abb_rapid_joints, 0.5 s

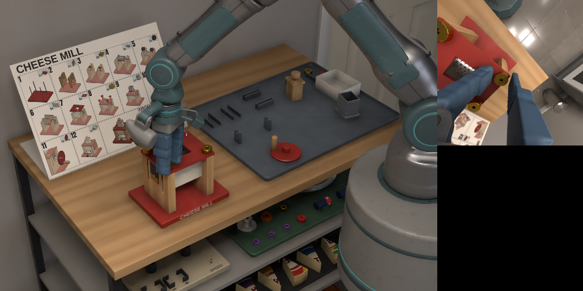R joints -49 35 102 9 42 13, 380 444 154, -5 9 -99, -50 86 11, 34. Torso joints 269. Base. Camera -759 1073 1165, 67 -46 -59, -56 -83 1
MoveAbsJ [-49.3,34.7,101.6,8.6,41.7,12.8], vmax, fine, tool0;
g_MoveTo 33.8;
Set_torso [269.0];
Set_base [0.0,0.0,0.0];

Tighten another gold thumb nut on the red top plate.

MoveAbsJ [-49.4,35.5,100.0,7.6,47.0,-31.1], vmax, fine, tool0;
Set_base [0.0,-0.2,0.0];
